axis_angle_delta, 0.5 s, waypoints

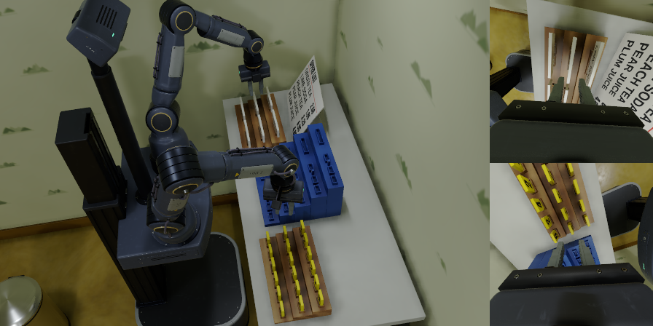R 401 -215 182, 0 0 -100, -95 30 0, 29. L 404 384 143, 1 -2 -100, 100 7 0, 28. Base. Camera 267 -1039 1370, 3 66 -75, 99 -13 -8

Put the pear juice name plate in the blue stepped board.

right position: 0.2 -0.1 -4.7; rotation: 0.01 0.01 1.00 17.0
left position: -0.1 2.2 -4.0; rotation: 0.34 0.02 -0.94 3.9
base: 0.0 0.0 0.0
